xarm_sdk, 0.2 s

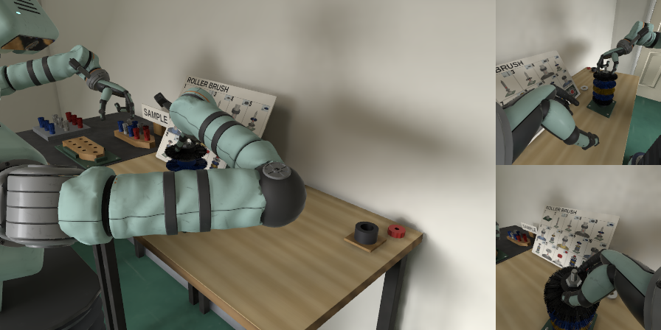R 491 5 194, -12 63 -76, 98 19 0, 25, tips 13 13 105, 12 65 105, 6 38 54. L 443 251 221, -36 -54 -77, -83 55 0, 41, tips 12 -2 104, 12 -76 106, 5 -37 62. Base. Camera -31 -766 537, 63 67 -39, 73 -68 0
right.set_servo_cartesian([490.6, 4.9, 194.2, 179.8, -40.2, 100.8])
right.set_gripper_position(268)
right.move_thumb(12.9, 13.4, 104.5)
right.move_index(12.2, 64.8, 105.3)
right.move_middle(5.7, 38.1, 53.6)
left.set_servo_cartesian([442.9, 251.1, 221.4, 179.9, -40.1, -123.7])
left.set_gripper_position(437)
left.move_thumb(12.2, -2.5, 104.3)
left.move_index(12.3, -76.2, 105.6)
left.move_middle(5.2, -36.9, 62.2)
base.move(0.0, 0.0, 0.0)

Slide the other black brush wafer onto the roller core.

right.set_servo_cartesian([490.8, 4.5, 192.4, 179.8, -40.2, 100.8])
right.set_gripper_position(107)
right.move_thumb(12.6, 21.5, 103.5)
right.move_index(13.2, 57.0, 104.2)
right.move_middle(5.7, 38.1, 53.7)
left.set_servo_cartesian([443.0, 250.8, 221.5, 179.9, -40.0, -123.7])
left.move_thumb(12.3, -3.0, 104.3)
left.move_index(12.3, -76.3, 105.5)
left.move_middle(5.2, -36.7, 61.6)
base.move(0.0, 0.1, 0.0)
